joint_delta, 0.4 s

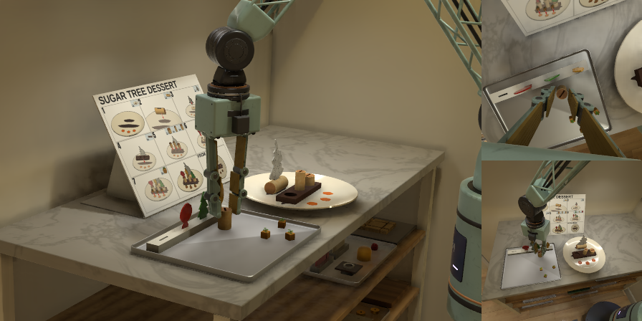R joints -22 34 107 0 39 75, 708 273 61, -1 0 -100, -80 -60 0, 36. Torso joints 19. Base. Camera 583 1933 608, 6 -96 -26, -100 -7 4

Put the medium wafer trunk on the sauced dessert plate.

R498503506496487504501 B500500500
